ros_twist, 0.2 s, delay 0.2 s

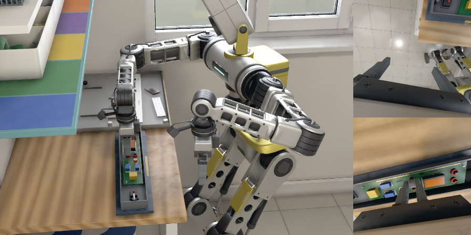R 463 1 56, 1 0 -100, -29 -96 0, 18. L 358 380 199, 0 0 -100, -42 -91 0, 110. Base. Camera 894 1469 1075, -33 -80 -51, -92 39 -1

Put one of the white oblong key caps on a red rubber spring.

right_twist: {linear: {x: 0.000, y: 0.000, z: -0.002}, angular: {x: 0.00, y: 0.00, z: 0.00}}
right_gripper: {position: 0.017}
left_twist: {linear: {x: 0.000, y: 0.000, z: 0.000}, angular: {x: 0.00, y: 0.00, z: 0.00}}
left_gripper: {position: 0.110}
cmd_vel: {linear: {x: 0.000, y: 0.000}, angular: {z: 0.00}}
